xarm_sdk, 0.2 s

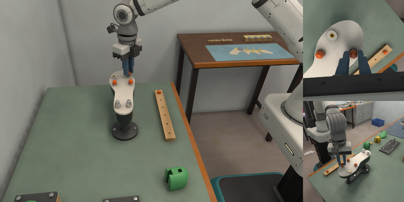R 671 -232 943, 0 0 -100, -67 -74 0, 17. Camera 666 557 1404, -9 -79 -61, -100 9 2
arm.set_servo_cartesian([671.3, -232.3, 942.7, 180.0, -0.3, -42.1])
arm.set_gripper_position(133)

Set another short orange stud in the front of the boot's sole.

arm.set_servo_cartesian([671.6, -232.4, 940.2, 180.0, -0.4, -42.1])
arm.set_gripper_position(0)
